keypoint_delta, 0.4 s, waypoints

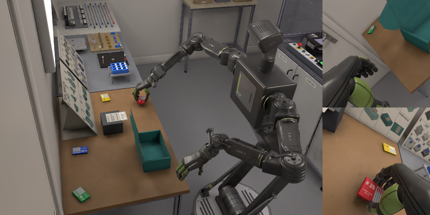R -73 1243 1747, 1 100 0, -99 1 11, 42, tips 15 20 124, 21 77 125, 4 77 125, -13 75 121, -27 74 109. L 171 1126 1031, 2 100 0, 99 -2 10, 72, tips 15 -3 125, 21 -90 125, 4 -90 125, -12 -91 122, -27 -93 108. Base. Camera 1278, 2 60 80, 100 -4 0

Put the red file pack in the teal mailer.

R500449497485501500514500497t501520495i500487498m500494499r500498500l500500500 L500500500505500500496500499t500500500i500500500m500500500r500500500l500500500 B500500500
